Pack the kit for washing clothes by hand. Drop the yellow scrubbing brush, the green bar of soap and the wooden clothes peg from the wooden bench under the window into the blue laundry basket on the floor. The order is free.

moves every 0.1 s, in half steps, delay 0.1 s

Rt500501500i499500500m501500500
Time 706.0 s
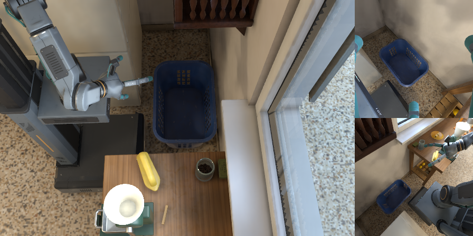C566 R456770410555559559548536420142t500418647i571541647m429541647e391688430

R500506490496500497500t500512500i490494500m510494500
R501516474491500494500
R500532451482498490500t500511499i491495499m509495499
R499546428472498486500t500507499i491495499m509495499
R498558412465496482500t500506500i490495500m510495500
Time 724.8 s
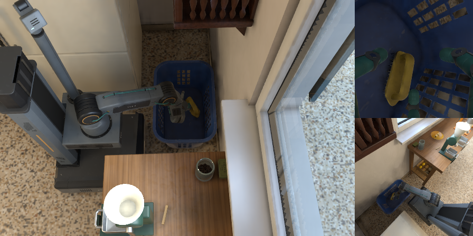C566 R505999510514564575591462516081t500451646i541524647m458524647e483890458

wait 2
R503478486500498498500t500511500i496498500m509495500
R504454470498496498500
R508422451499492494500t500505500i496498500m504498500
R509400437497490493500t500503500i496497500m504498500
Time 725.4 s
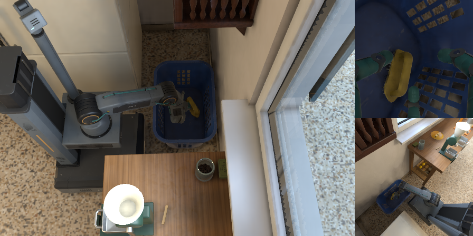C566 R506999508514565575590461517067t500460647i539522647m464520647e484888457

R509382426498488491500i496497500
R508374420496486489500i496497500
R507370418496486489500t500508499i491495498m509495498
R507370418497488487500t500501500i498499500m501500500
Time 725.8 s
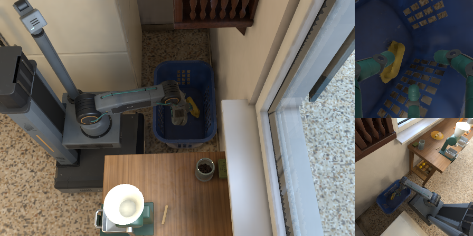C566 R508986497513565575587457523061t500462647i534519647m467519647e488871449

R505370417497488487500t500499500
R505370417497488485500
R503368415495490485500
R501368415495490483500
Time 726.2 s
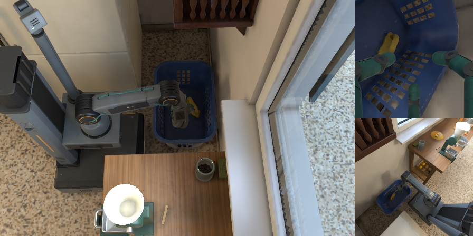C566 R509966484513566574582451529059t500462646i533518647m468519647e488850437

R499368416493490482500
R499370416494490480500
R497370416492492480500
R497370416492492480500
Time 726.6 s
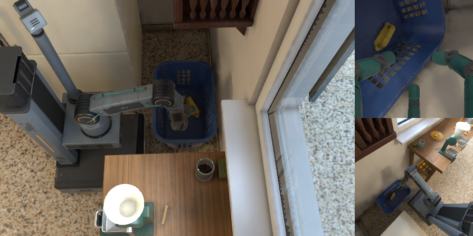C566 R509946470516567573575444535059t500462646i533518647m468519647e482830427

R495370417490494480500
R495370417488494477500
R493372417486494477500
R491372416485494476500
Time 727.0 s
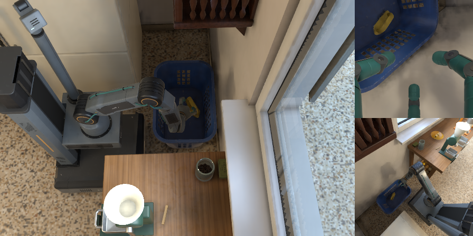C566 R508926457522568569567437540059t500462646i533518647m468519647e471812418

R491372416483496476500
R489372416481496476500
R487372416477498475500
R487372416475498474500
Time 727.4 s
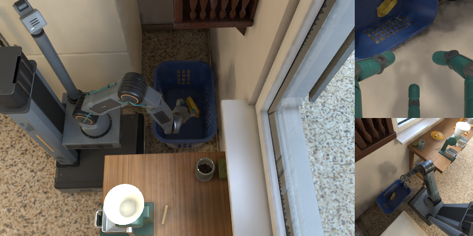C566 R507906444530571563557433548059t500462646i533518647m468519647e454795413

R485372415471498473500
R483374415469498473500
R481374414465498474500
R479376414462500476500
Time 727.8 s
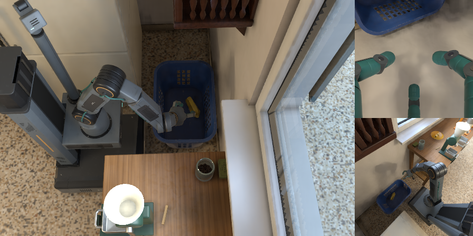C566 R505887430540575552547434559059t500462646i533518647m468519647e435782414

R479376414458500477500
R477378414455500478500
R475380413453500480500
R475384413450500484500
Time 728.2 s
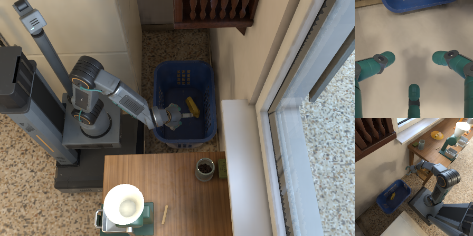C566 R502868416550579536538443573059t500462646i533518647m468519647e415774419

R475390415450500485500
R473394415449500489500
R473398415448502493500
R471402412447502497500
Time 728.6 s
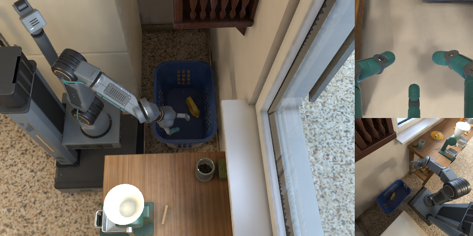C566 R498851402557581514534461585059t500462646i533518647m468519647e399771425

R473406413447502501500
R472412410446502505500
R472418410449504512500
R472424408450504516500
